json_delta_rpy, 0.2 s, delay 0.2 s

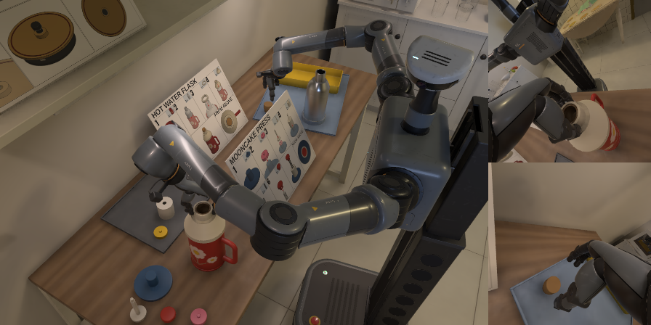R 554 -493 110, 0 0 -100, 47 -88 0, 75, tips 16 1 123, 28 93 125, 6 93 125, -13 40 66. L 523 271 237, 1 0 -100, 89 46 0, 42, tips 18 -17 123, 26 -76 124, 6 -76 124, -13 -40 62. Base. Camera 212 836 1055, 23 -67 -71, -95 -33 0

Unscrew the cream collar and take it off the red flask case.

{"right": {"position": {"x": -0.2, "y": 0.4, "z": 29.1}}, "left": {"position": {"x": -0.3, "y": -0.3, "z": -3.7}, "rotation": {"roll": -0.1, "pitch": 0.0, "yaw": 5.7}, "grip": 0.29, "ring": {"ring_x": 0.0, "ring_y": -1.0, "ring_z": -1.8}}}
